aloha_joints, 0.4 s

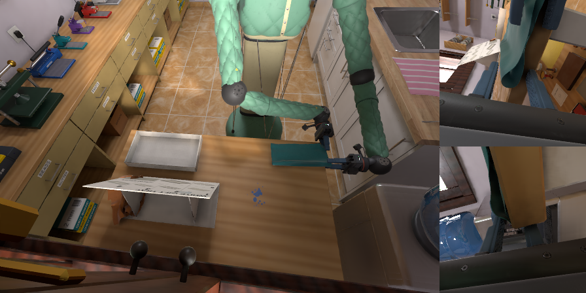R joints 53 -5 -114 83 -27 -99 22, 634 299 0, 99 0 -10, -10 0 -99, 28. L joints 13 30 -12 77 116 -86 -4, 712 299 5, 0 -99 -10, 0 10 -99, 44. Torso joints 823. Base. Camera 1187 -110 868, -52 -10 -85, -11 99 -5
[0.223, 0.529, -0.201, 1.345, 2.024, -1.508, -0.072, 0.40, 0.926, -0.088, -1.983, 1.442, -0.475, -1.736, 0.383, 0.26, 0.823, 0.000, 0.000, 0.000]

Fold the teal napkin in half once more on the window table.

[0.226, 0.528, -0.202, 1.338, 2.024, -1.510, -0.073, 0.00, 0.926, -0.088, -1.982, 1.439, -0.474, -1.733, 0.384, 0.00, 0.823, 0.000, 0.000, 0.000]
